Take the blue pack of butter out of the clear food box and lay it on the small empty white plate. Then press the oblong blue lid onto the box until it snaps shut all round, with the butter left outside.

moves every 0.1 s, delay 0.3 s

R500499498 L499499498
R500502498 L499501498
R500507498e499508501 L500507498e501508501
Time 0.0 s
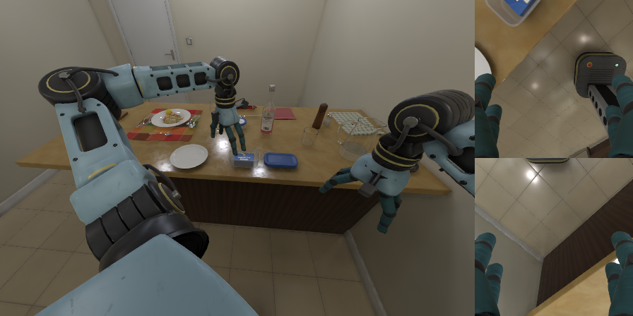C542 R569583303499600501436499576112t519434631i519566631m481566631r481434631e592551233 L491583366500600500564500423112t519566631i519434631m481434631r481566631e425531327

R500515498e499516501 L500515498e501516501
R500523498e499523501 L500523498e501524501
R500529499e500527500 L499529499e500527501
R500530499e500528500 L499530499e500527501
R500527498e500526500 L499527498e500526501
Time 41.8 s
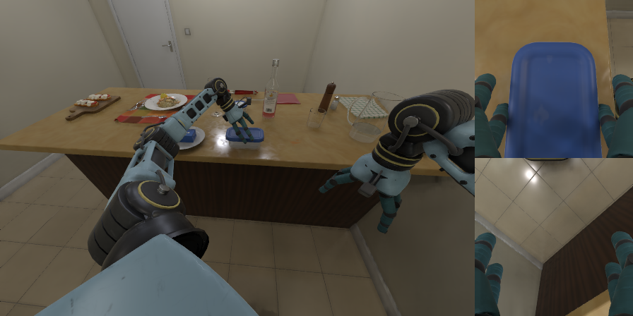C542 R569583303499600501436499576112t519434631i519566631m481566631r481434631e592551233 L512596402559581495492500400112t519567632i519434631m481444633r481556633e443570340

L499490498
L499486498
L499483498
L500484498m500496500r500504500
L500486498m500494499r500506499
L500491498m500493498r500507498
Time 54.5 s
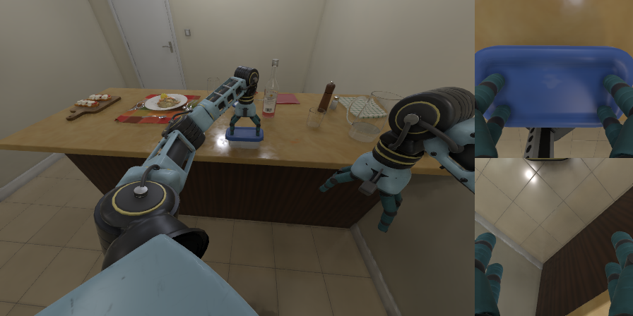C542 R569582303499600501436499576112t519434631i519566631m481566631r481434631e591550235 L508595403501600502600499492097t519556631i519443631m481444631r481556631e462564346

L498515501i500508501
L498513501499499496500
L498510501499499497500
L498507501500499498500
L498502501500499498500
L498497501500499499500i500503500r500498500
L499492500i500501500m500501500
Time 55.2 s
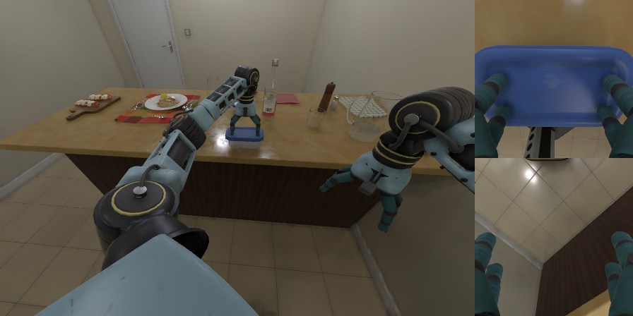C542 R569582303499600501436499577112t519434631i519566631m481566631r481434631e591550235 L508595403500600500600500492093t519556631i519447632m481445632r481557631e462563346

L500486499500500499500i500497499
L500484498i500495499m500499498r500500499
Li500495499m500498498r500501500
hold
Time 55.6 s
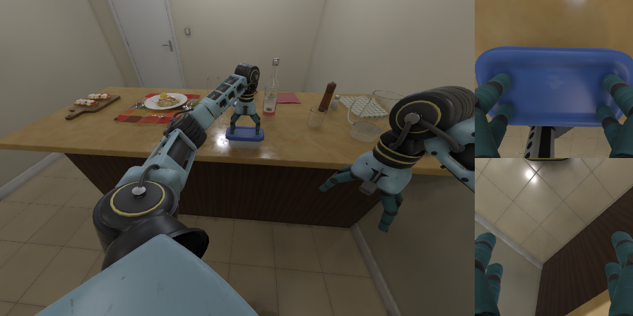C542 R569582303500600500436499576112t519434631i519566631m481566631r481434631e591550233 L508593402500600500600500493091t519556631i519449632m481447633r481555631e463562345

L500499498i500498500m500498499
hold
Li500499500
hold
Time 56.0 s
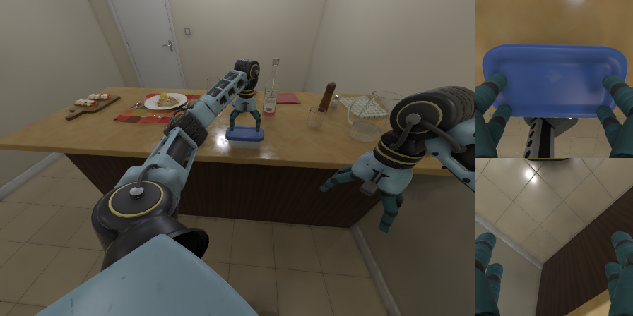C542 R569582303499600501436499577112t519434631i519566631m481566631r481434631e591550234 L508590402500600500600500492095t519556631i519445631m481445631r481556631e464561345

Lt500504500i500495500m500495500r500504500
L500495495t500510500i500490500m500490500r500510500
L500490490e495495500
L499485485
L498483482e487490500
L497483479i500499500m500499500
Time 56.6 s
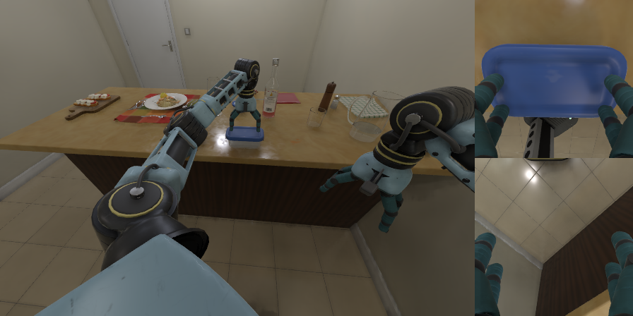C542 R569582303499600501436499576112t519434631i519566631m481566631r481434631e591550233 L508589402500600500600500492108t519563631i519438631m481438631r481562631e463561345

L496483477e484491499
L495483475500500500500e482490498
L493483474e480488497
L491484472e479488496
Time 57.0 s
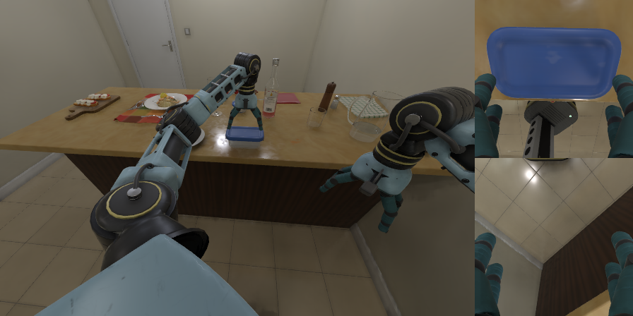C542 R569582303499600501436499576112t519434631i519566631m481566631r481434631e591550233 L508584396500600501600500492112t519566631i519434631m481434631r481566631e457558345

Re499502501 L490485470
L489486469e478489494
Re498504502 L488487469
L487487470e478488492
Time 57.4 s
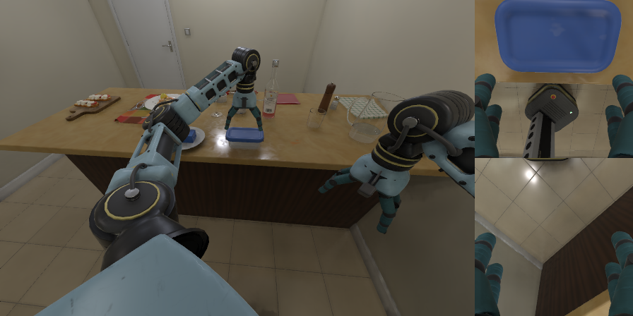C542 R569584303499600501436499576112t519434631i519566631m481566631r481434631e592551233 L506580387500600501600500492112t519566631i519434631m481434631r481566631e449556343

L486490470
L486492472
L487494473
L488496476
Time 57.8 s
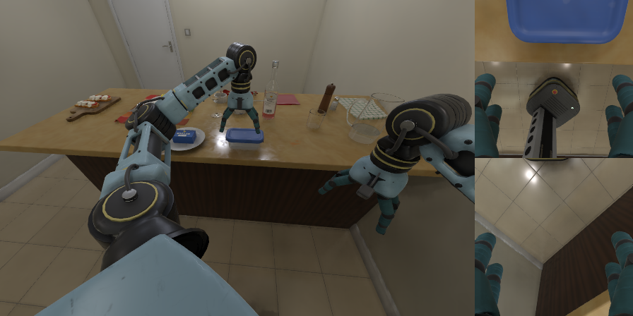C542 R569584303499600500436499576112t519434631i519566631m481566631r481434631e592552233 L501576377500600501600500492112t519566631i519434631m481434631r481566631e440553341

L489497479
L492499486
L496499492
hold
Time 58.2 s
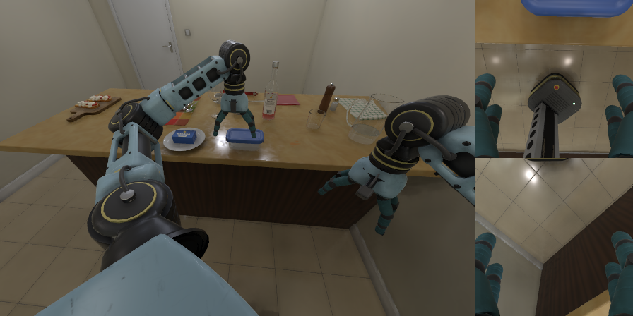C542 R569585303499600501436499576112t519434631i519566631m481566631r481434631e592553233 L497575369500600501600500492112t519566631i519434631m481434631r481566631e435553338

hold
hold
hold
hold
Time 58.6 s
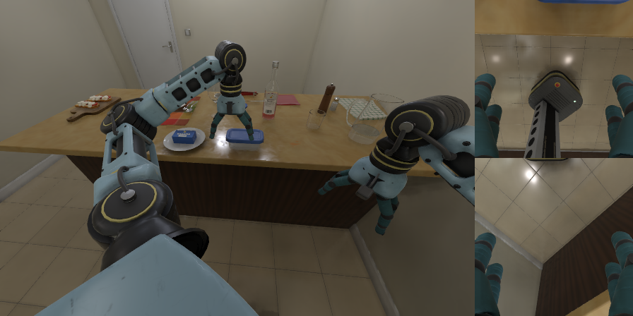C542 R569585303499600501436499576112t519434631i519566631m481566631r481434631e592553234 L496575365500600501600500492112t519566631i519434631m481434631r481566631e433553337

L500499499
L500499500
hold
hold
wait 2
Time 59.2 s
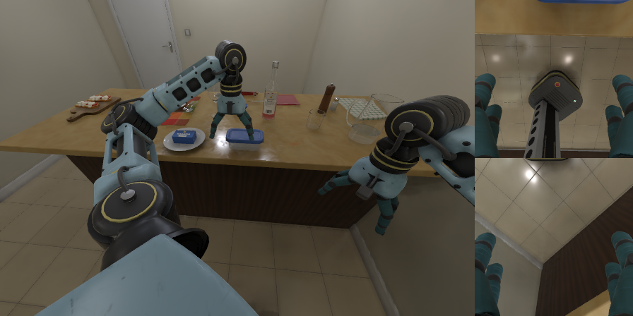C542 R569585303499600501436499576112t519434631i519566631m481566631r481434631e592553233 L496575366500600500600500492112t519566631i519434631m481434631r481566631e433553337

hold
hold
hold
hold
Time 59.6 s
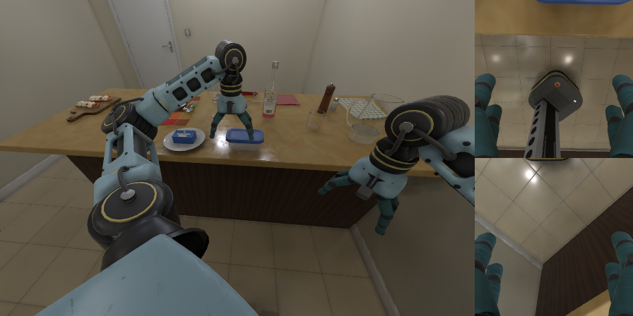C542 R569585303499600501436499576112t519434631i519566631m481566631r481434631e592553233 L496575366500600500600500492112t519566631i519434631m481434631r481566631e433553337

hold
hold
hold
hold
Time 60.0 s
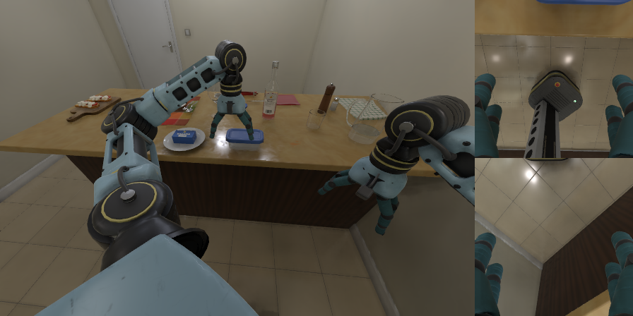C542 R569585303499600501436499576112t519434631i519566631m481566631r481434631e592553233 L496575366500600500600500492112t519566631i519434631m481434631r481566631e433553337

done
